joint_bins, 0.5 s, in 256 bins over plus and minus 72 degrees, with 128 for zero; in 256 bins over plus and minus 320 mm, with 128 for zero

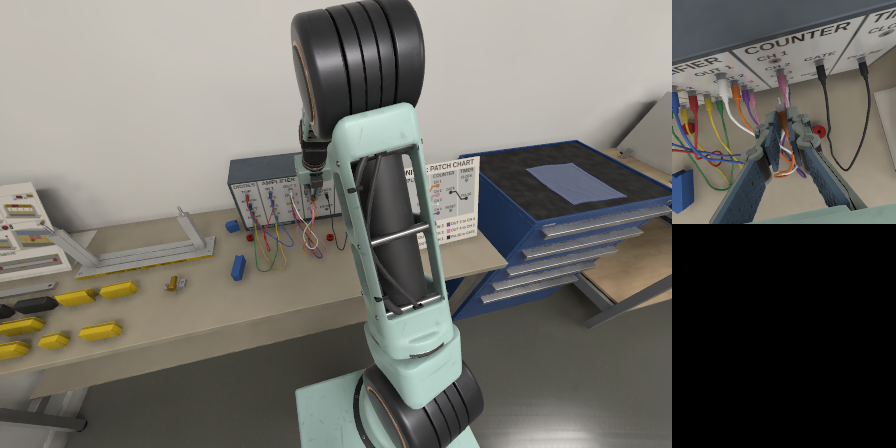R joints -16 27 -15 102 13 29 -8, 625 37 200, 39 2 -92, 2 -100 -1, 11. Torso joints 419. Base. Head -14 46. Camera -1 115 707, 67 -17 -72, -25 -97 0

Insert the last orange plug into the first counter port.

128 134 127 120 128 131 132 0 128 128 128 128 128 128
